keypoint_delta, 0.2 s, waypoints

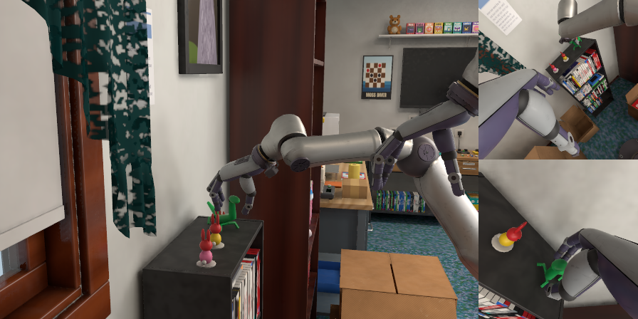R -18 337 1169, -7 95 29, -97 -14 21, 53, tips 17 17 137, 26 86 138, 6 86 138, -15 87 134. L 307 190 798, 0 100 0, 90 0 -43, 106, tips 17 12 136, 28 -115 137, 6 -116 138, -18 -116 134. Camera 404, 0 18 98, 100 0 0

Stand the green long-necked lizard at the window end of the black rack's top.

R500500500491499502509501498t500505500i500495500m500495500r500495500
